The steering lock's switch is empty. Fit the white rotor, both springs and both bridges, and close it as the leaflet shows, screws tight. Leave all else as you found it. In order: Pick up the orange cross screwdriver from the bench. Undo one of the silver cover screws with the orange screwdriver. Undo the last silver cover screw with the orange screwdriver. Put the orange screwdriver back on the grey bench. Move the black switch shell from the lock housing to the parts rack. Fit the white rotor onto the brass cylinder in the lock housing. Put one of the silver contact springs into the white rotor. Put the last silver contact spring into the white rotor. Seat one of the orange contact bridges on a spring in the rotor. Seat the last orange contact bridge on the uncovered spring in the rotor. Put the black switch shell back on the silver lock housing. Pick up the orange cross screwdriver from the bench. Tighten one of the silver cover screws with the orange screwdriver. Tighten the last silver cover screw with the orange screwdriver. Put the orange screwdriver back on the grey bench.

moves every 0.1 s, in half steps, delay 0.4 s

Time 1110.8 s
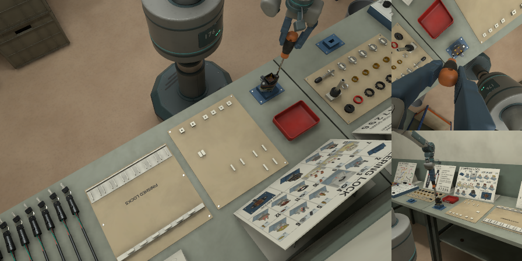C563 R562683415496600502408496539031e510576479

R507500503498612498500
R508500502498614498500
R508500500498614500500
R507500497498612500500
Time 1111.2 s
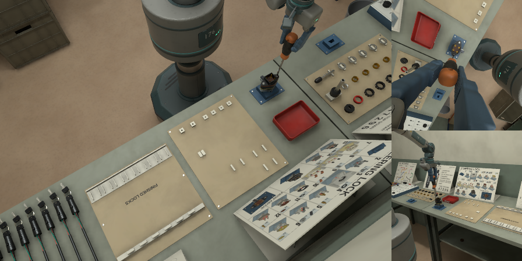C563 R563683416498600504443496582031e510577479

R505500495498612500500
R503500494498612500500
R503500493498612500500
R502500492498610500500
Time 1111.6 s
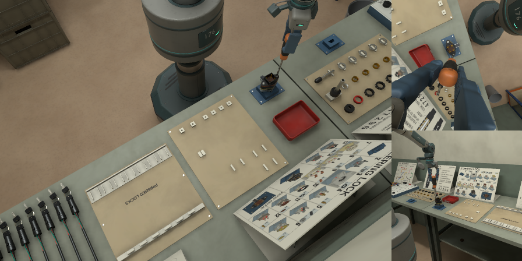C563 R565684416501600504524496597031e510577479

R499500494498590500500
R497500495498570500500
R497500495498560500500
R494500497498558500500
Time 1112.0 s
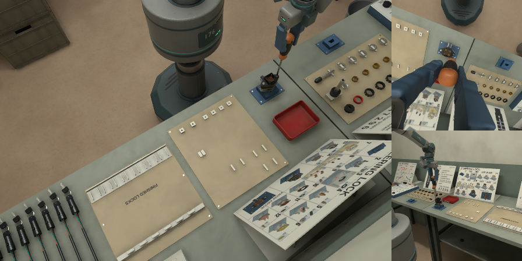C563 R566684414504600502588496547031e510577479

R494500497498558502500
R494500497498556502500
R496500497500542502500
R496500499500528500500
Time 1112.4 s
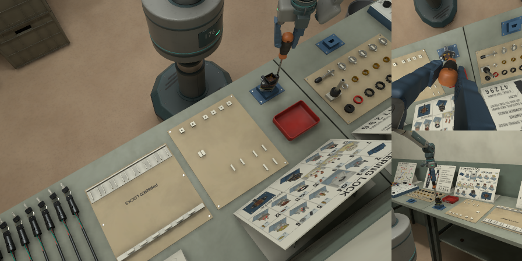C563 R567684413504600499600496491031e510576479

R496500501500522500500
R496500501498520500500
R498500502500520502500
R498500500500520502500
